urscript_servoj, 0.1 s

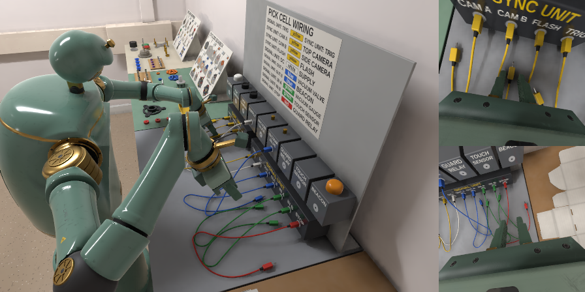R joints 118 84 -73 126 128 -113 79, 455 -379 257, 50 0 -87, 0 -100 0, 22. L joints 67 46 -59 115 76 -104 89, 570 213 32, 50 -2 -87, -3 -100 0, 26. Torso joints 228. Camera 281 -844 742, 23 78 -58, 96 -29 0
servoj([2.0632, 1.4703, -1.2754, 2.2075, 2.2258, -1.9802, 1.3841]) # right
rq_move(205) # right
servoj([1.1737, 0.7980, -1.0367, 2.0005, 1.3342, -1.8148, 1.5566]) # left
rq_move(195) # left
set_torso([0.228])

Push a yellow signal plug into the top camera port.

servoj([1.1699, 0.7940, -1.0378, 1.9928, 1.3257, -1.8076, 1.5501]) # left
